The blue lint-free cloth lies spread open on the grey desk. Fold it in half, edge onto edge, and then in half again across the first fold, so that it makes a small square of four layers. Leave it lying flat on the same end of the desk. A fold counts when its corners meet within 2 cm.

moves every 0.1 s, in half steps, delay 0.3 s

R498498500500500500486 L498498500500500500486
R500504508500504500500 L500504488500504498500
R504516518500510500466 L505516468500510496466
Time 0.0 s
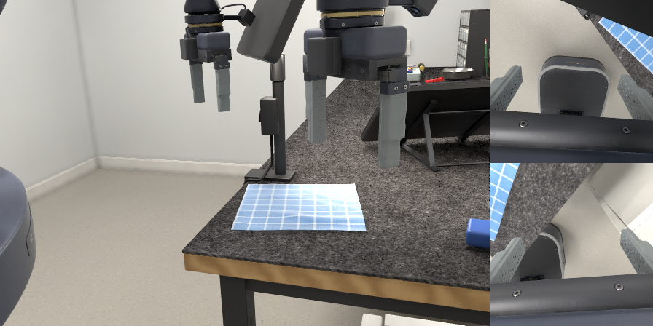C517 R528535372500600500545500410110e460448345 L483536461500600500545500410110e410448466

R509526532500516500500 L509524444502516494500
R511534542500520500460 L512528424502520490460
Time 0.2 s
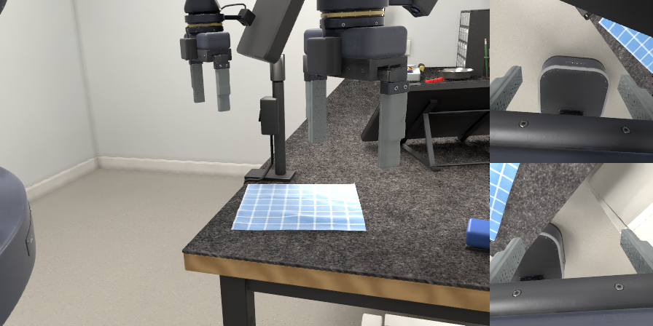C517 R528536372500600500544500410110e460448346 L483536461500600500544500410110e411448466

R513536552500524498465 L516530410502524488465
R517540558500526498460 L518534400502526488460
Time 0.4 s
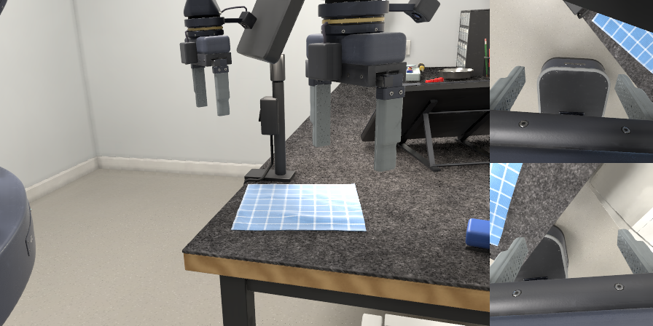C517 R529538374500600500540500408096e461448347 L484538457502600500540499408096e411448465

R517544560500528500470 L520536394502528486470
R517546560500530500483 L520538394502530486483
